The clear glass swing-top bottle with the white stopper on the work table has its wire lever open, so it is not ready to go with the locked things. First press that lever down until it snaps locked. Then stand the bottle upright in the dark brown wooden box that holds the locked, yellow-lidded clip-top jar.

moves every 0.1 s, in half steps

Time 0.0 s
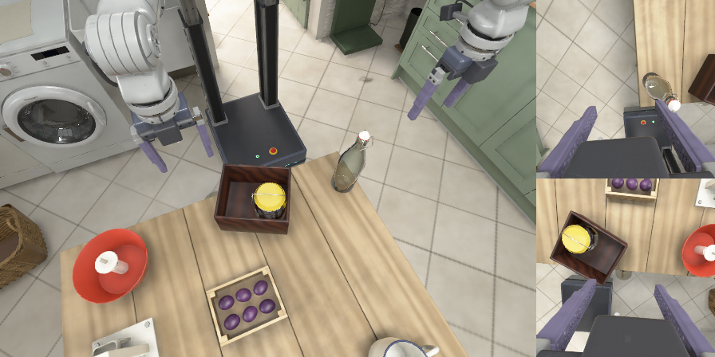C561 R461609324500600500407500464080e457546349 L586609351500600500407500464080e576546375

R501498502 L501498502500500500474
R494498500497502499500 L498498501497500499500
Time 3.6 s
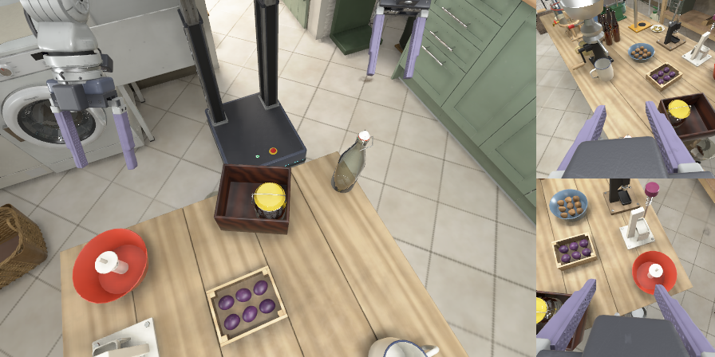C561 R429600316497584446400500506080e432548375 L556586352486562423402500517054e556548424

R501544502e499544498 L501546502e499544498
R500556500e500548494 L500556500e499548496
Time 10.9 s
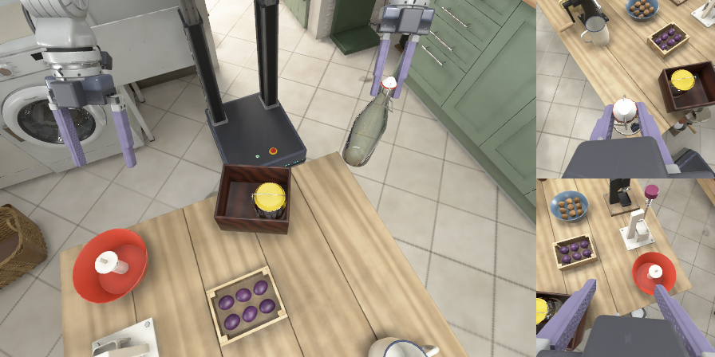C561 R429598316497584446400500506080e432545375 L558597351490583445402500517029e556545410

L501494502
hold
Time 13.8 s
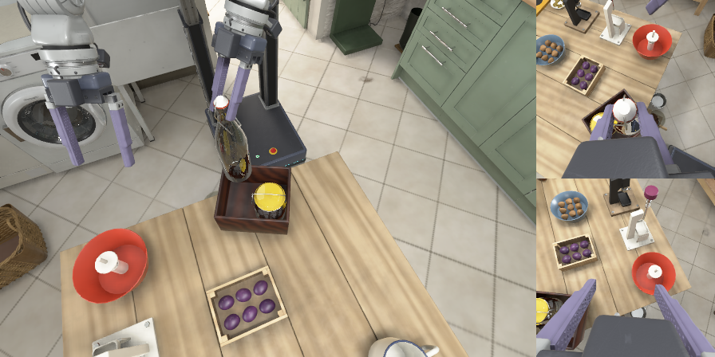C561 R429597315497584446400500506080e432544375 L478597341467583456420500560029e502544394

hold
hold
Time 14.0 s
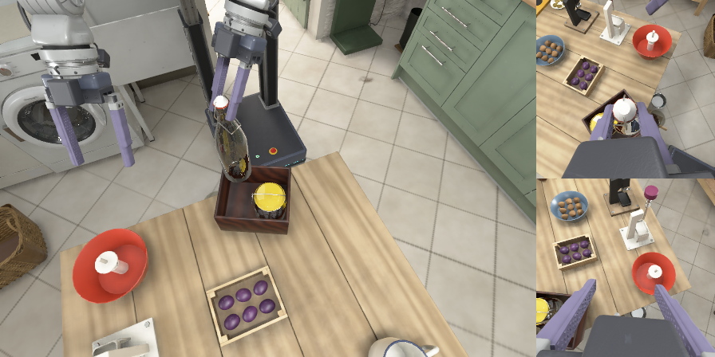C561 R429597315497584446400500506080e432544375 L478596341466583456420500560029e502544394

R501500504 L501500504
R501510504e499514503 L501508504e501514502
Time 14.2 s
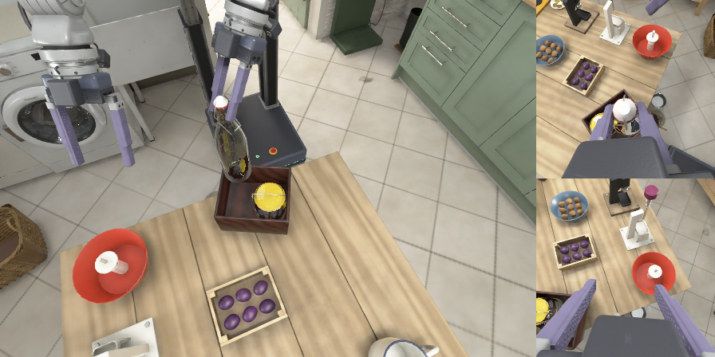C561 R429598316497584446400500506080e432544375 L478597341466583456420500560029e502544394

R501522502e498526501 L501522504e501526502
R501538502e499538498 L503536501e500538500
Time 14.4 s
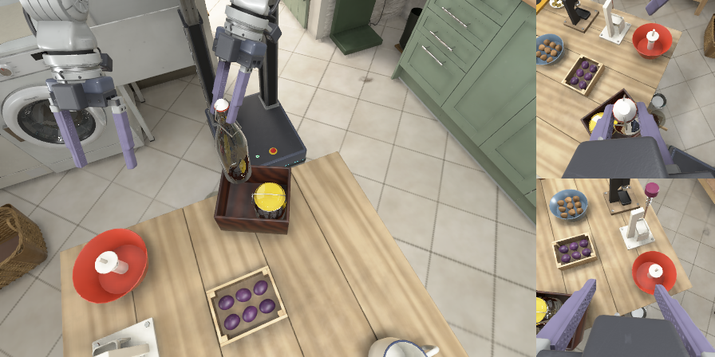C561 R429600316497584446400500506080e432546375 L478600341466583456420500560029e502546394

R501550502e499546496 L503548501e499546498
R501560502e499550492 L503558501e496550495
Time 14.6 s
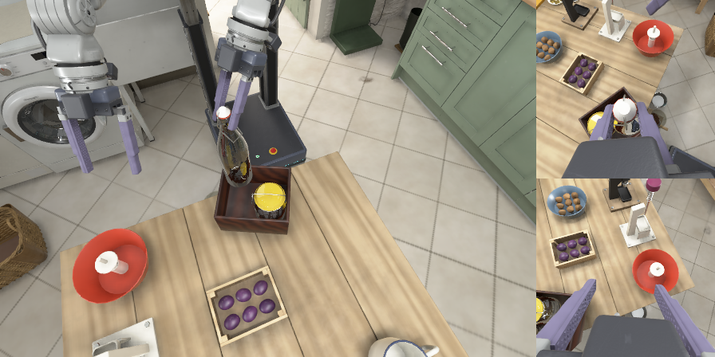C561 R429604316497584446400500506080e432551375 L478603341466583456420500560029e502551394

R501558502e499550492 L501558504e496550495
R503554501e499550498 L501554504e497550499
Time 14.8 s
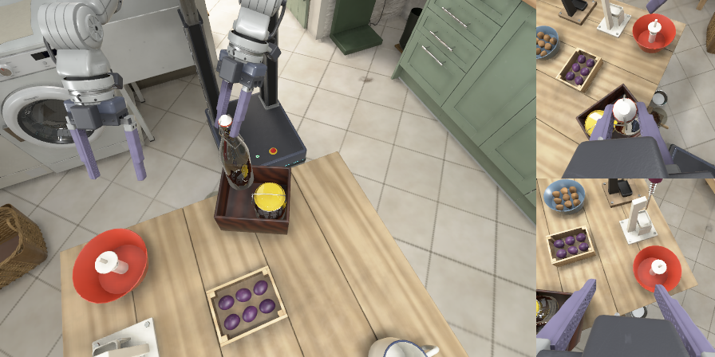C561 R429611315497585447400500506080e432556374 L478610341467584457420500560029e502556393

R503554501e500548500 L501552504e500548500
R503556501e499548498 L501554504e499548498
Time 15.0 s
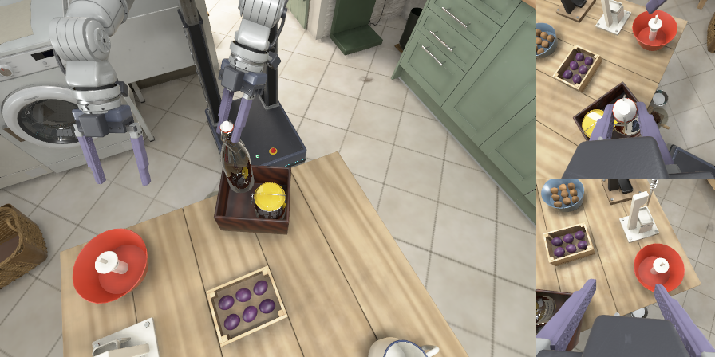C561 R429616315497585447400500506080e432561374 L478615341467584457420500560029e502561394

R501554502e499548498 L501552502e499548498
R501554504e500550500 L501554502e499550498
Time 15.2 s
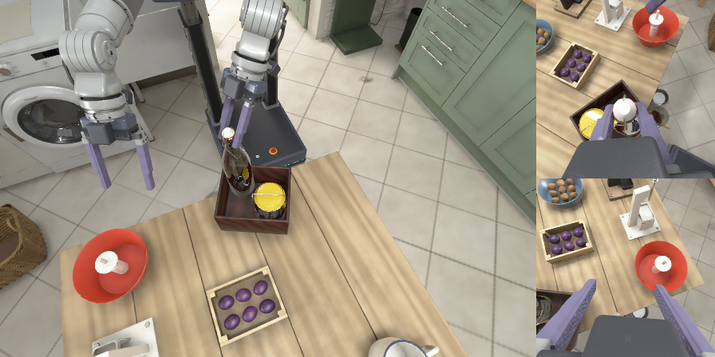C561 R429621315497585447400500506080e432566373 L478620341467584457420500560029e502566394

R501554504e498550501 L503552501e500550500
R501554502e499550498 L503554503e500550500
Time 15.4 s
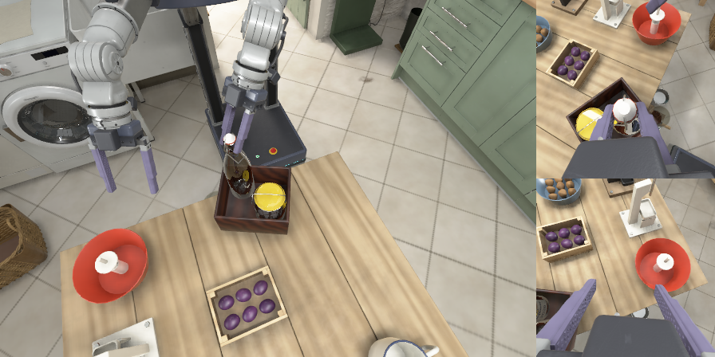C561 R429626316497585447400500506080e432571374 L478625341467584457420500560029e502571393

R501552502e500550500 L503552503e500550500
R501552502e500548500 L501550502e501548502
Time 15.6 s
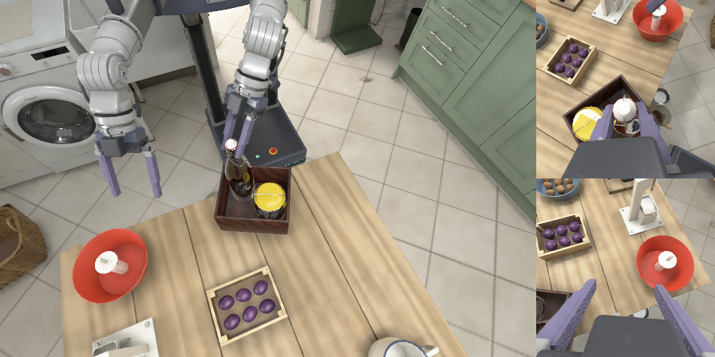C561 R429631316497585447400500506080e432576374 L478630341467584456420500560029e502576394

R501546502e499548504 L501544502e503548503
R501534502e500542506 L501532502e504542507
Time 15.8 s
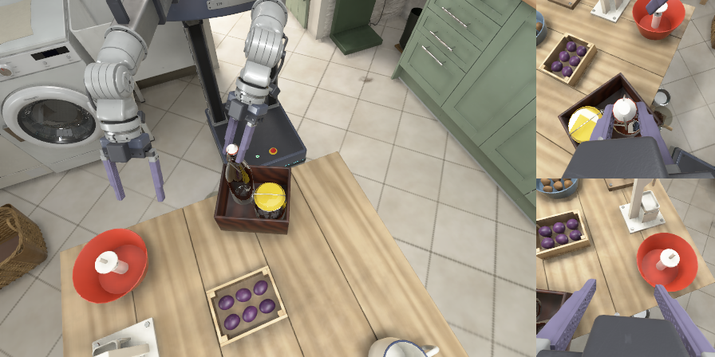C561 R429635315497584446400500506080e432581374 L478635341466583456420500560029e502581394

R501518502e500524506 L503516503e501524504
Re501508502 Le500508500
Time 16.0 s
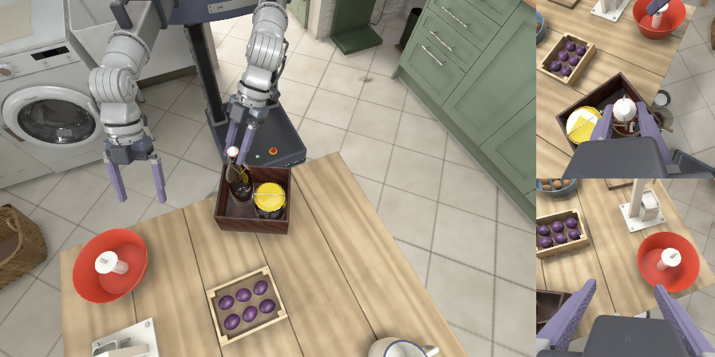C561 R429637315497584446400500506080e432584375 L478636341466583455420500560029e503584394

L501498504
L501498502
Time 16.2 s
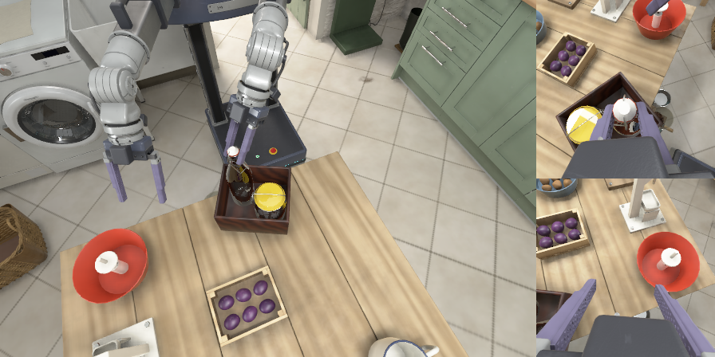C561 R429637315497584446400500506080e432584375 L478636341466583455420500560029e503584394

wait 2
L501500502500500500540
L501500502500500500540
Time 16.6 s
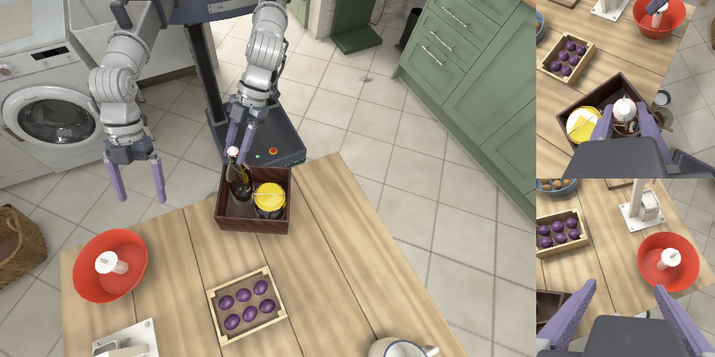C561 R429637315497584446400500506080e432584375 L478636341466583455420500560029e503584394

L501500502502500499540
R503498501 L501500502502500499540
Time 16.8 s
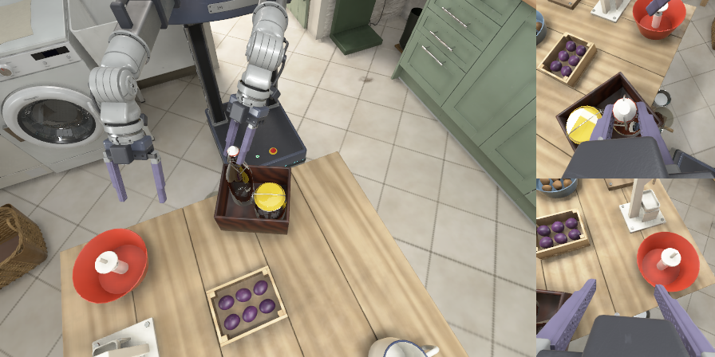C561 R429637316497584446400500506080e432584375 L478636341466583455420500560029e503584394

L500500500502500499540
L500498500500500500540
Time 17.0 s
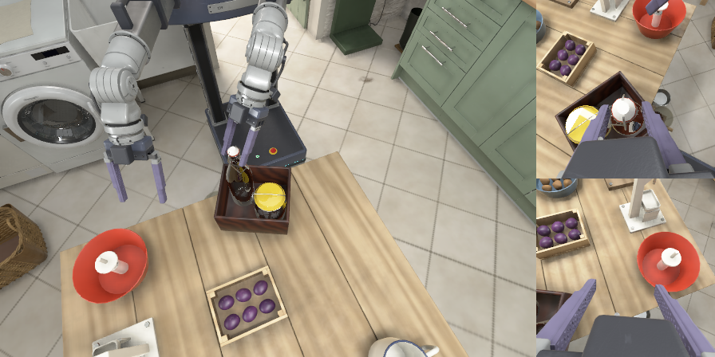C561 R429637316497584446400500506080e432584375 L478636341466583456420500560048e502584394

L503496501500500500532
hold
